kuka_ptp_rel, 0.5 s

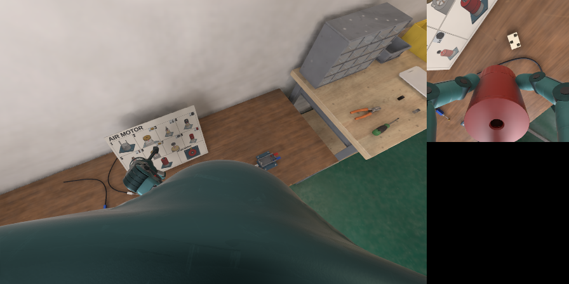R joints -65 -3 113 -15 -73 -158, 250 295 199, 0 0 -100, -74 -67 0, 51, tips 0 -34 152, 29 16 152, -30 17 152. Torso joints 841. Base. Camera 91 9 955, 44 6 -90, 14 -99 0

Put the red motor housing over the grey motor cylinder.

PTP_REL {A1 -18.58, A2 -0.08, A3 -1.90, A4 0.01, A5 2.41, A6 -0.41}
GRIP(36.1)
